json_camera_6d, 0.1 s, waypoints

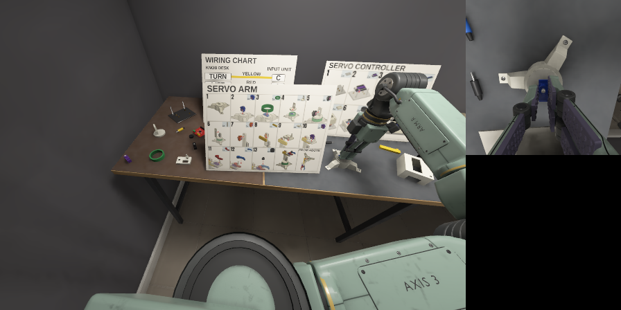R 418 -6 577, -1 67 74, -11 74 -67, 11. Base. Camera 482, 0 -67 -75
{"arm": {"position": [0.418, -0.006, 0.577], "rotation": [0.993, 0.090, -0.071, -0.114, 0.736, -0.667], "gripper": 0.011}, "base": [0.000, 0.000, 0.000]}

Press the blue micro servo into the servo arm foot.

{"arm": {"position": [0.418, -0.003, 0.580], "rotation": [0.994, 0.077, -0.072, -0.106, 0.744, -0.660], "gripper": 0.000}, "base": [0.000, 0.000, 0.000]}
